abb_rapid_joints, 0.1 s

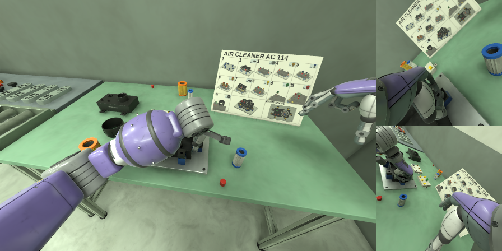R joints 109 91 -58 116 99 -71 1, 439 -350 1052, -1 0 -100, 90 43 -1, 96, tips 15 -12 123, 23 106 124, 6 106 125, -10 41 66. L joints 87 15 -63 108 28 -99 48, 512 -34 891, 2 13 -99, -95 32 3, 9, tips 18 -30 107, 18 -63 108, 6 -45 62, -10 -43 56. Torso joints 380. Base. Head 0 41. Camera 186 0 1267, 75 0 -66, 0 -100 0
T_ROB_R: MoveAbsJ [109.0,91.2,-58.5,116.4,98.9,-71.4,1.2], vmax, fine, tool0;
T_ROB_R: g_MoveTo 96.0;
T_ROB_R: Set_thumb [15.3,-12.4,123.0];
T_ROB_R: Set_index [23.2,106.4,124.0];
T_ROB_R: Set_middle [6.0,105.9,125.5];
T_ROB_R: Set_ring [-9.9,40.6,65.9];
T_ROB_L: MoveAbsJ [86.8,14.8,-62.9,108.0,27.9,-98.9,47.9], vmax, fine, tool0;
T_ROB_L: g_MoveTo 8.9;
T_ROB_L: Set_thumb [17.8,-30.0,106.8];
T_ROB_L: Set_index [18.0,-63.1,108.3];
T_ROB_L: Set_middle [6.4,-44.6,62.4];
T_ROB_L: Set_ring [-10.0,-43.0,55.7];
Set_torso [379.9];
Set_base [0.0,0.0,0.0];
Set_head [0.1,41.2];

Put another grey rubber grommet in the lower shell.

T_ROB_R: Set_thumb [15.3,-12.4,123.1];
T_ROB_R: Set_index [23.1,105.8,124.6];
T_ROB_R: Set_middle [6.0,105.7,125.4];
T_ROB_R: Set_ring [-9.9,40.6,66.1];
T_ROB_L: MoveAbsJ [86.8,14.8,-62.9,108.0,28.0,-98.9,47.9], vmax, fine, tool0;
T_ROB_L: g_MoveTo 0.0;
T_ROB_L: Set_thumb [17.2,-33.1,104.9];
T_ROB_L: Set_index [19.1,-56.3,105.1];
T_ROB_L: Set_middle [6.4,-44.6,62.3];
T_ROB_L: Set_ring [-10.0,-43.4,55.3];
Set_base [-0.2,0.0,0.0];
